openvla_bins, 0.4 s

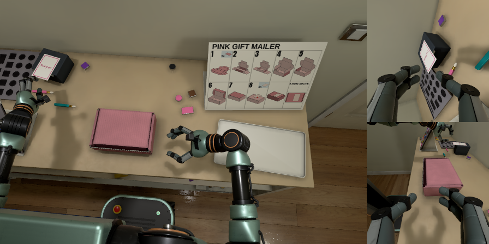R -40 79 880, -84 8 54, 10 -95 28, 44, tips 0 -31 145, 12 30 146, -12 30 147. L -573 -140 981, -16 -65 74, 14 73 67, 30, tips 0 24 146, 12 -23 147, -12 -23 147. Base. Camera 1004, 0 -34 -94

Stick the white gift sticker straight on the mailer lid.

128 128 128 128 128 128 88 128 128 128 128 128 128 128 128 128 126 127 128 130 124 130 61 128 128 128 128 128 128 128 128 128 128 128 128
